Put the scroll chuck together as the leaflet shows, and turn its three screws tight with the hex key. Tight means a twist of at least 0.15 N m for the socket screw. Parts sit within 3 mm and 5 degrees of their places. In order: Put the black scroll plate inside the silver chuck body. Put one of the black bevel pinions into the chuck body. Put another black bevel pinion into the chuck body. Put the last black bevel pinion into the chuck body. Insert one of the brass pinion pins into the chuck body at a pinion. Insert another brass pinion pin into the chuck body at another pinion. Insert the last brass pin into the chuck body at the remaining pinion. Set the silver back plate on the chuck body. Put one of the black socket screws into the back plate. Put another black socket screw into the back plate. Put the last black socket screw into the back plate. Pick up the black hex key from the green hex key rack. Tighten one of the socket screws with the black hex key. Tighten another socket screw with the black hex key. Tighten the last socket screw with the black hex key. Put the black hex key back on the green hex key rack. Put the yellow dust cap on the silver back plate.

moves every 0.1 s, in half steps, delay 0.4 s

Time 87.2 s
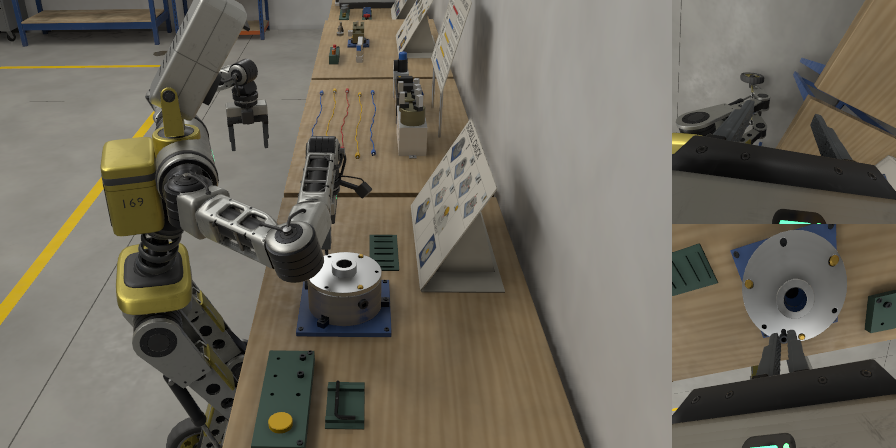C529 R491694575500600500494500400011e481654505 L436692707500600500599500517080e374662733

hold
hold
hold
R498516500
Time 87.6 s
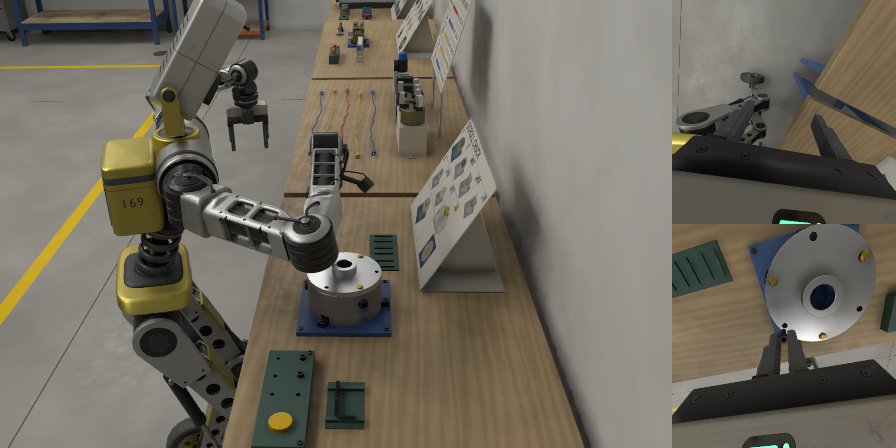C529 R492695581500600500494500400011e486655511 L436692707500600500599500517080e374662733

R498532500
R500530500
R500522498
R500522500
R500522500
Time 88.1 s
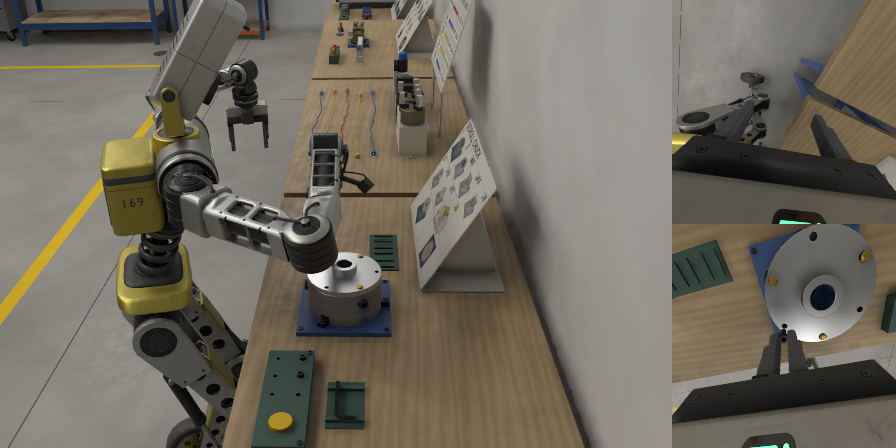C529 R492696581500600500494500400011e486656511 L436692707500600500599500517080e374663733

R500514500
hold
hold
R500502502500502500514
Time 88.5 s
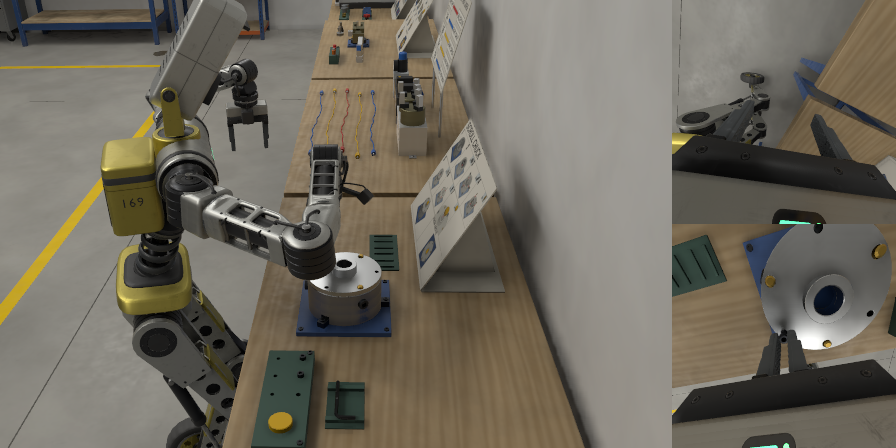C529 R492702581500600500494500400011e485658510 L436692707500600500599500517080e374663733

hold
R500502502
hold
R500496500
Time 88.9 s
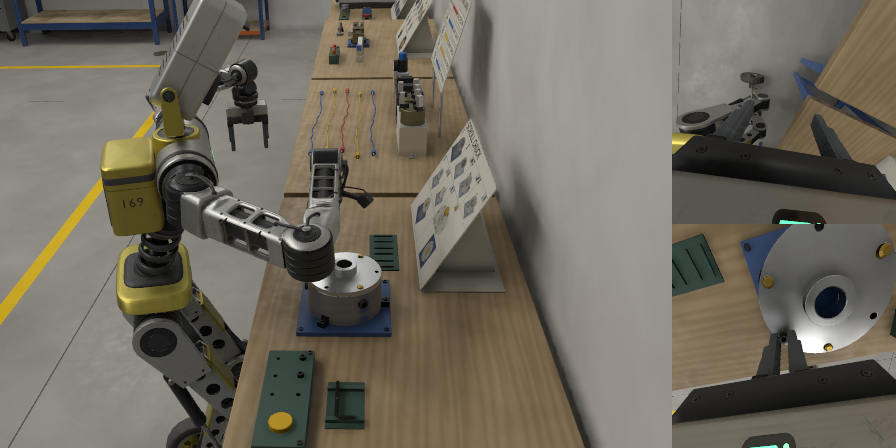C529 R492704581500600500494500400011e485659510 L436692707500600500599500517080e374662733

R500482500
R499468496500500500505
R495468480
R492476459
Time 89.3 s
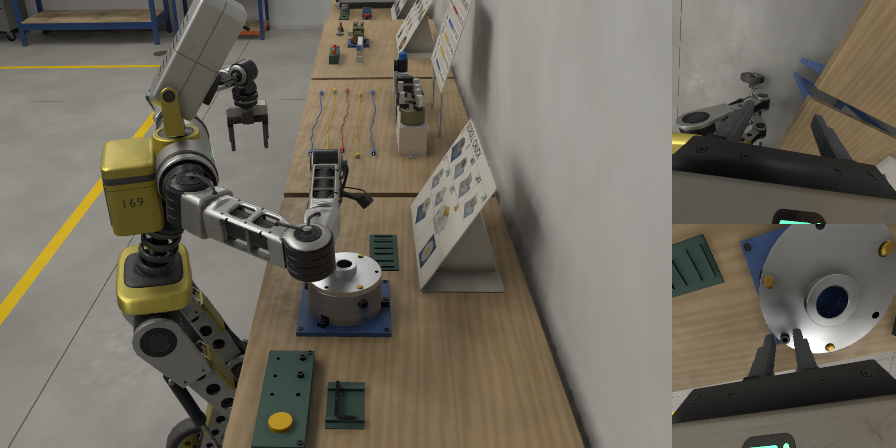C529 R492704581500600500493500400025e485659510 L436692707500600500599500517080e374663733

R486492429
R481504408
R478514400
R478520398
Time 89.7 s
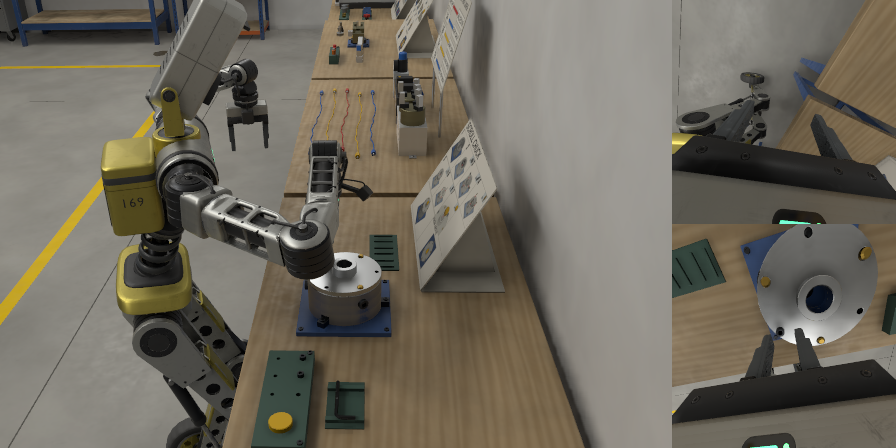C529 R492699580500600500493500400030e484657509 L436692707500600500599500517080e374663733

R478526400
R478530400
R481532402
R479532402e382486478
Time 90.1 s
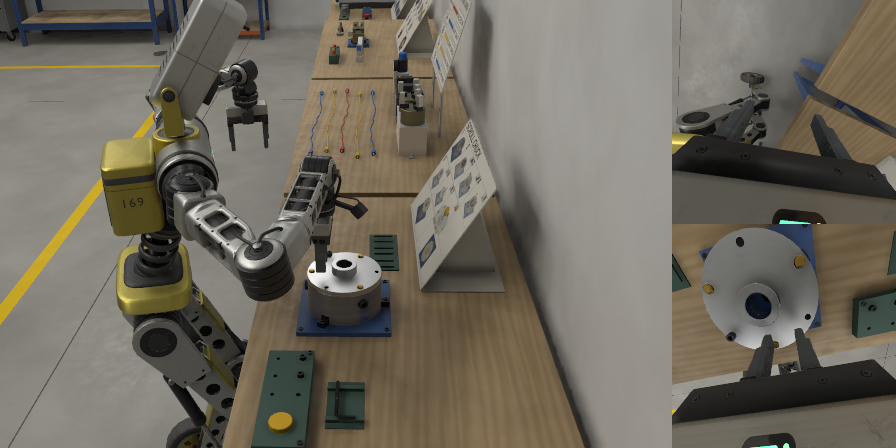C529 R488699558500600500493500400030e467656493 L436692707500600500599500517080e374663733

R478532400e390490491
R481532402
R481532402
R481530406
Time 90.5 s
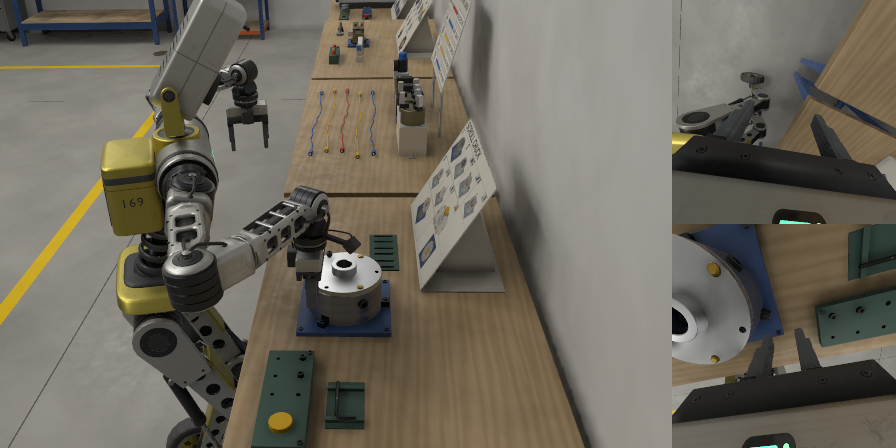C529 R483706536500600500493500400030e440653482 L436692707500600500599500517080e374663733

R484524426
R489516449
R496508472
R499502492
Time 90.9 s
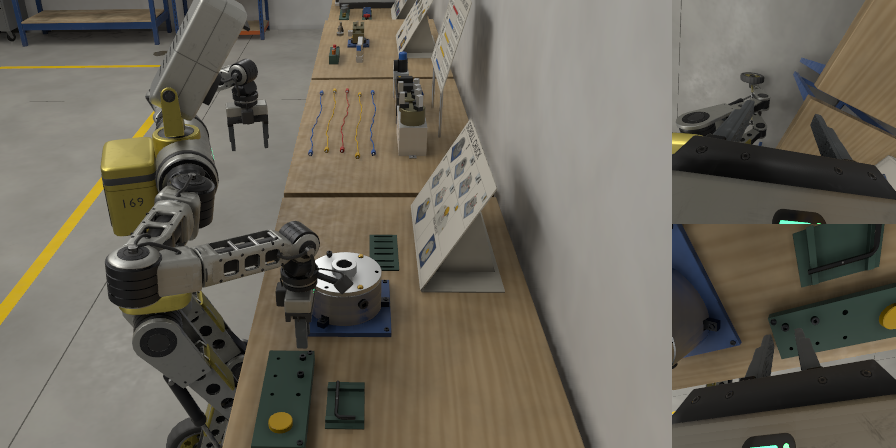C529 R479713514500600500493500400030e417650481 L436692707500600500599500517080e374663733

Re500506500
hold
hold
R504514497
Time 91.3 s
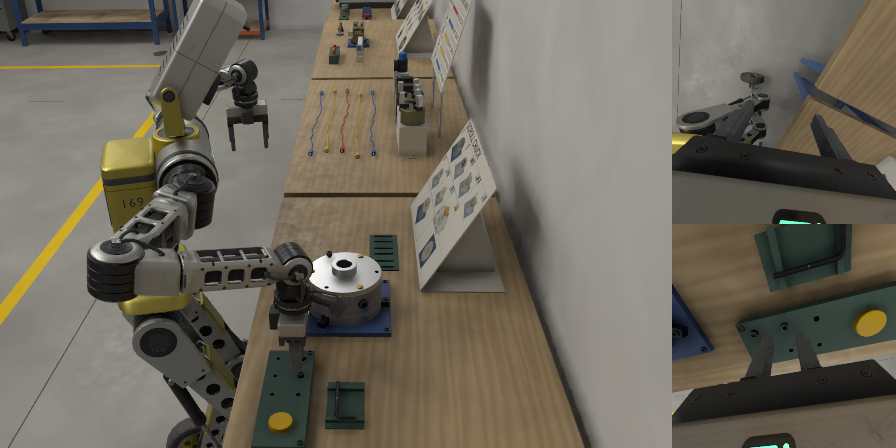C529 R477716504500600500493500400030e410648482 L436692707500600500599500517080e374663733

R508530497
R506532497
R502524500
R500514500
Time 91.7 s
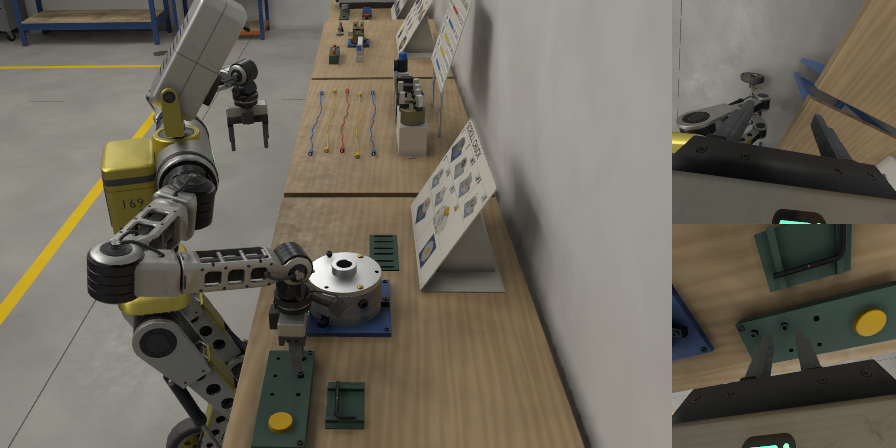C529 R477717504500600500493500400030e410649482 L436692707500600500599500517080e374663733

R500504500
hold
R498500500500500500470
hold
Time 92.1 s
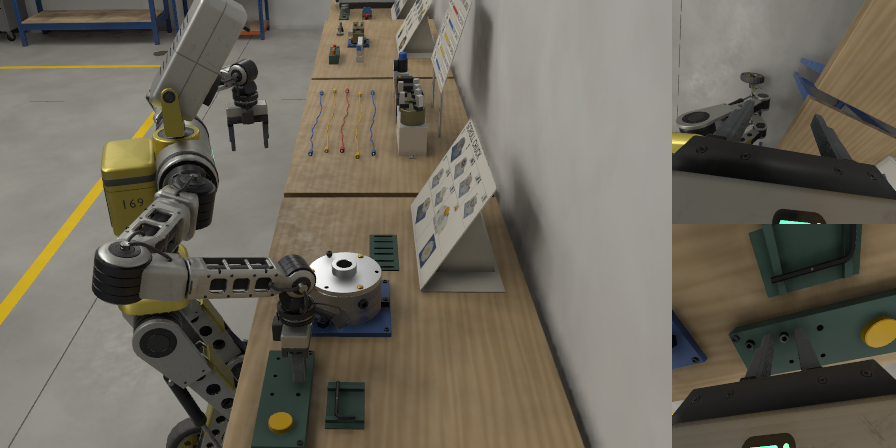C529 R478723504500600500493500400030e412649482 L436692707500600500599500517080e374663733

R500500500
hold
R500498500
R500492500
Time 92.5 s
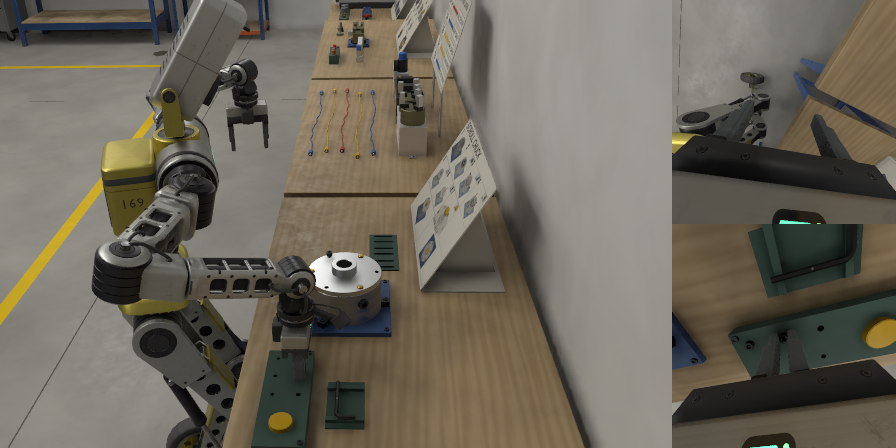C529 R478723504500600500493500400012e412649482 L436692707500600500599500517080e374663733

R500486500
R500474500
R502464502
R510456513e504510497
R518452528
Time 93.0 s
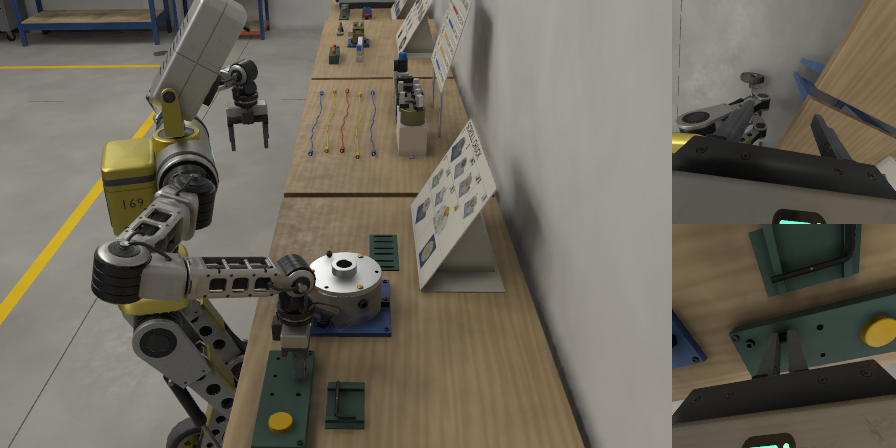C529 R478722504500600500493500400011e412649482 L436692707500600500599500517080e374663733

R533456550
R546464568
R553470578
R553472580
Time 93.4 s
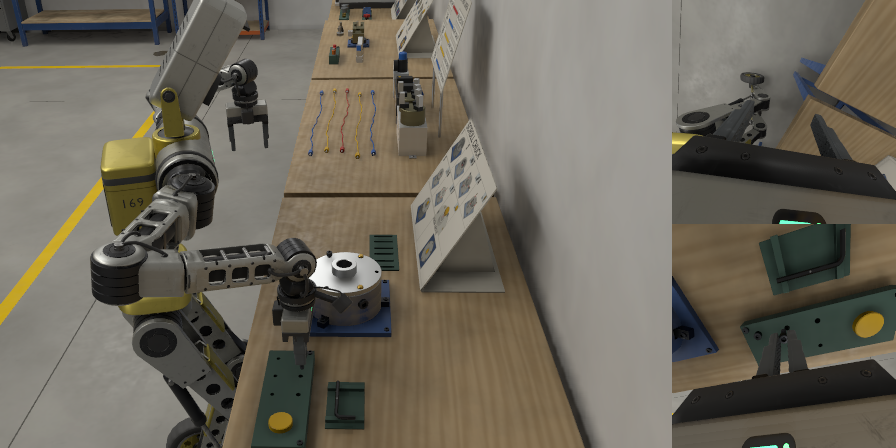C529 R479713506500600500493500400011e411650482 L436692707500600500599500517080e374663733

R553472580
R553472580
R553472580
R553474580
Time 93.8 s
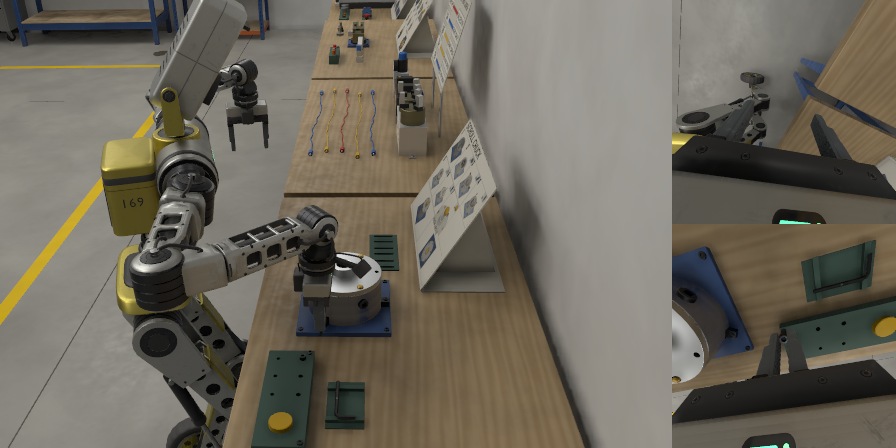C529 R489705521500600499493499400011e427652480 L436692707500600500599500517080e374663733

R553478580
R555482581
R553486582e586496555
R551490576
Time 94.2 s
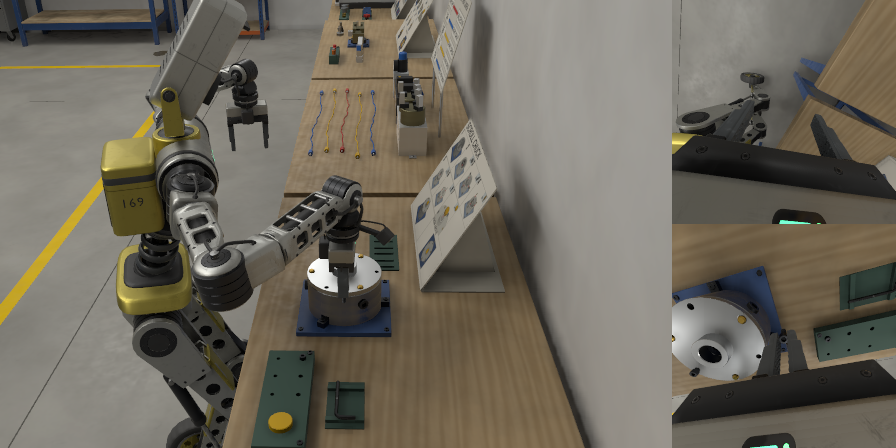C529 R501699539500600499493499400011e451655485 L436692707500600500599500517080e374663733

R540494559
R526498541
R513498520
hold
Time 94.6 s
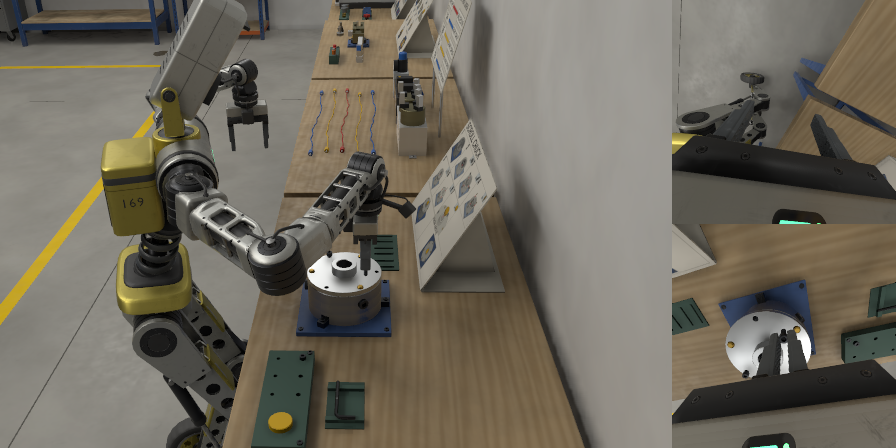C529 R513695557499600499493499400011e472656497 L436692707500600500599500517080e374663733

hold
hold
hold
hold
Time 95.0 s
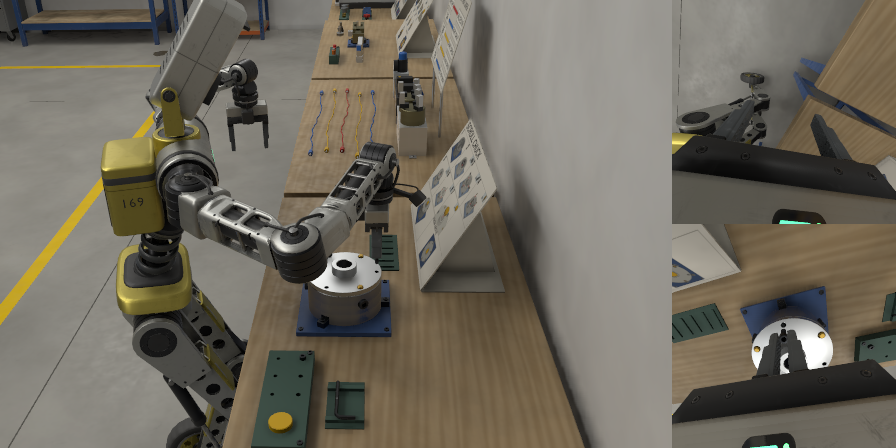C529 R517695565500600499493499400011e481656505 L436692707500600500599500517080e374663733

R500500498
hold
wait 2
R500518500
R500532502
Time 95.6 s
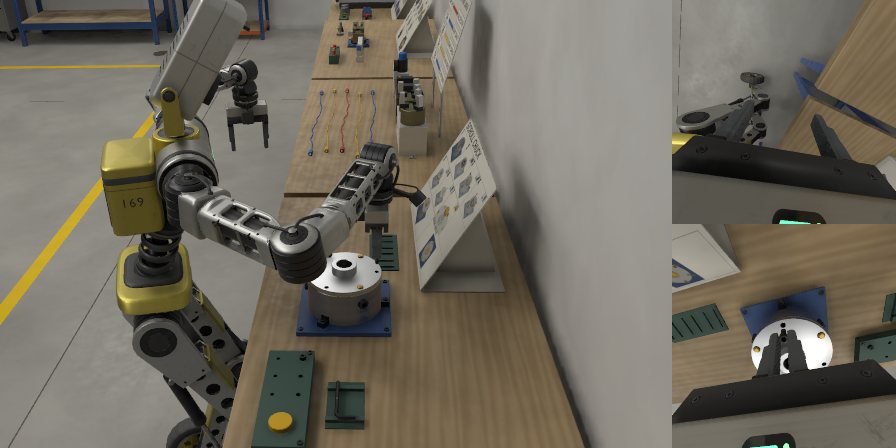C529 R517695564500600500493500400011e481656505 L436692707500600500599500517080e374663733

R500532502
R500522500
R500522500
R500522500
R500514500
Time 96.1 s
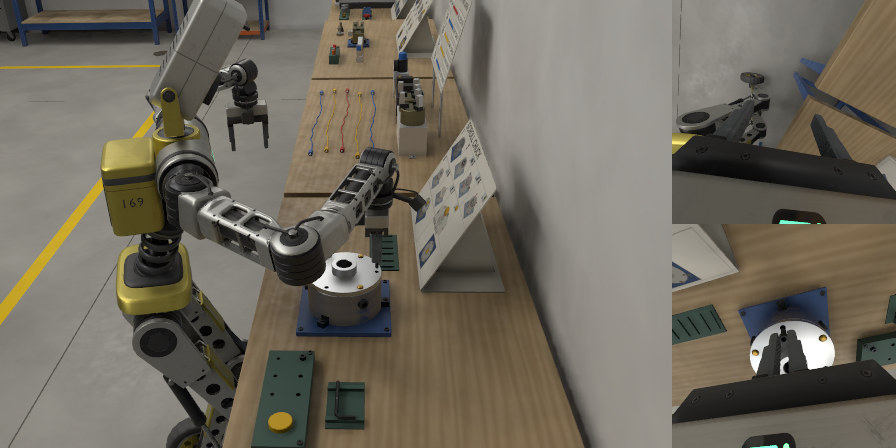C529 R517698565500600500493500400011e480657505 L436692707500600500599500517080e374663733

hold
hold
R498504500502498500514
hold
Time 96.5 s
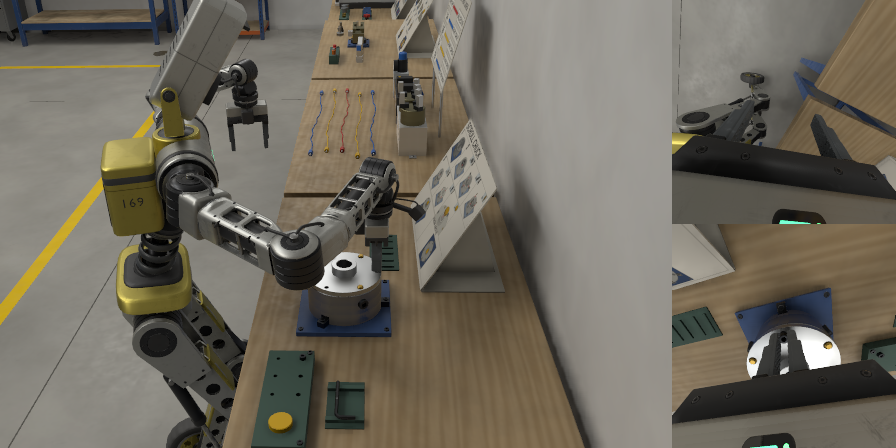C529 R517703565500600500493500400011e480659504 L436692707500600500599500517080e374663733

R500502500500500500500
hold
R500490500
R500474500
